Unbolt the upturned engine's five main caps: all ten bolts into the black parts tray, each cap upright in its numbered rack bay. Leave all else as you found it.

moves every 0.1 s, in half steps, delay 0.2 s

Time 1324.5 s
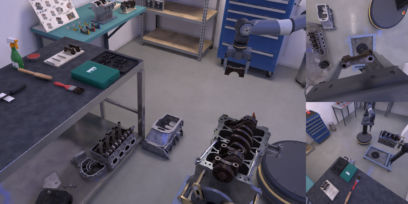C536 R606695586500600500596500472095e688632602

B527443513
B528440513
B528439513
B529437514
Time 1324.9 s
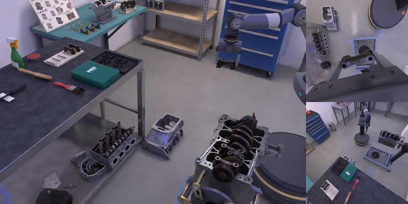C536 R597695605500600500597500476095e679632624

B529437514
B531434514
B532432514
B532433515
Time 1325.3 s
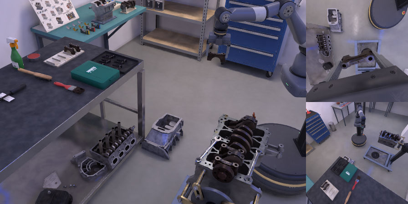C536 R588695626500600500598500480095e668632649

B532431516
B532431515
B532431515
B533430515
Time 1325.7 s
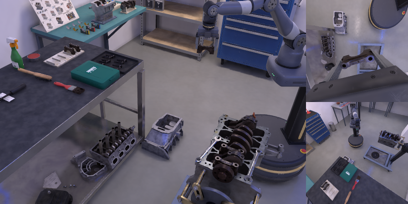C536 R575695648500600500599500485095e655632675

B532432515
B532432515
B532432515
B532432515
